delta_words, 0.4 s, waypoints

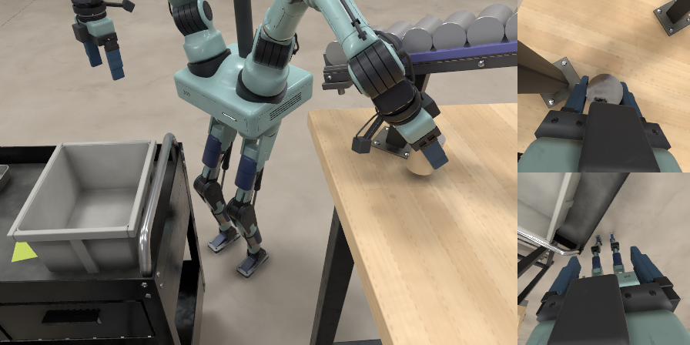R -379 433 896, 0 100 0, -73 0 69, 94. L 310 436 563, 61 78 14, 23 0 -97, 55. Camera 1493, 0 66 75, 100 0 0

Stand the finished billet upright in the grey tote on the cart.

R right 0 L left 22 up 30 near 4 tipaway 0 close 10
